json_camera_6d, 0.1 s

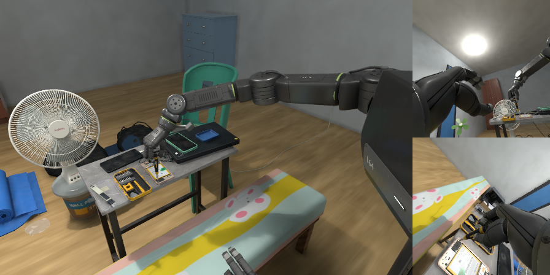R -172 77 866, -8 87 49, -73 28 -62, 6, tips 12 30 104, 19 48 105, 5 49 104, -9 36 47, -18 35 42. L 60 261 530, -44 -27 86, 43 77 46, 40, tips 13 -13 104, 20 -66 105, 5 -66 105, -9 -34 56, -18 -33 50. Camera 602, 0 -87 -50
{"right": {"position": [-0.172, 0.077, 0.866], "rotation": [0.678, 0.406, -0.612, -0.730, 0.281, -0.623], "gripper": 0.006, "thumb": [0.012, 0.030, 0.104], "index": [0.019, 0.048, 0.105], "middle": [0.005, 0.049, 0.104], "ring": [-0.009, 0.036, 0.047], "little": [-0.018, 0.035, 0.042]}, "left": {"position": [0.060, 0.261, 0.530], "rotation": [0.789, -0.573, 0.221, 0.431, 0.774, 0.464], "gripper": 0.040, "thumb": [0.013, -0.013, 0.104], "index": [0.020, -0.066, 0.105], "middle": [0.005, -0.066, 0.105], "ring": [-0.009, -0.034, 0.056], "little": [-0.018, -0.033, 0.050]}}

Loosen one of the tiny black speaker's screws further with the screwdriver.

{"right": {"position": [-0.173, 0.072, 0.864], "rotation": [0.559, 0.451, -0.695, -0.826, 0.230, -0.515], "gripper": 0.000, "thumb": [0.014, 0.047, 0.098], "index": [0.018, 0.040, 0.101], "middle": [0.005, 0.040, 0.100], "ring": [-0.009, 0.036, 0.047], "little": [-0.018, 0.035, 0.042]}, "left": {"position": [0.060, 0.261, 0.530], "rotation": [0.789, -0.573, 0.222, 0.431, 0.774, 0.463], "gripper": 0.040, "thumb": [0.013, -0.013, 0.104], "index": [0.020, -0.066, 0.105], "middle": [0.005, -0.066, 0.105], "ring": [-0.009, -0.034, 0.055], "little": [-0.018, -0.033, 0.050]}}
